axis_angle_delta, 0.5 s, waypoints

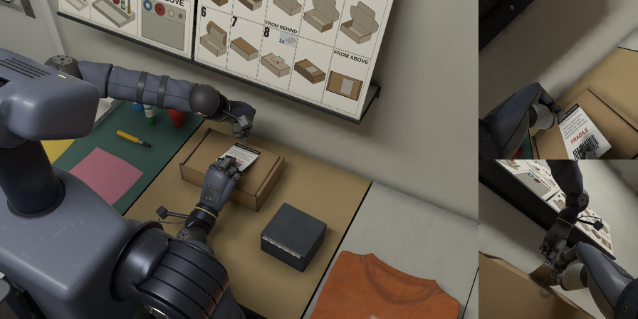R 536 -12 106, 95 4 -32, 32 1 95, 0, tips 15 41 124, 23 53 125, 7 52 125, -10 43 56, -22 42 51. L 621 -7 124, -1 -7 -100, -98 17 0, 0, tips 7 -45 123, 18 -46 124, 6 -43 74, -10 -41 66, -21 -39 59. Base. Camera -189 -482 1135, 56 34 -76, 50 -87 -2

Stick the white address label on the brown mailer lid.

right position: -0.3 0.0 -0.6; rotation: 0.43 0.89 -0.17 0.1; thumb: 0.2 0.8 -0.2; index: 0.0 -0.3 -0.1; middle: -0.1 -0.5 -0.2; ring: 0.0 0.0 0.0; little: 0.0 0.0 0.0
left position: 0.0 0.0 0.0; thumb: 0.7 0.3 0.2; index: -0.1 -0.4 0.1; middle: 0.0 0.0 -0.1; ring: 0.0 0.0 0.0; little: 0.0 0.0 0.0
base: 0.0 0.0 0.0
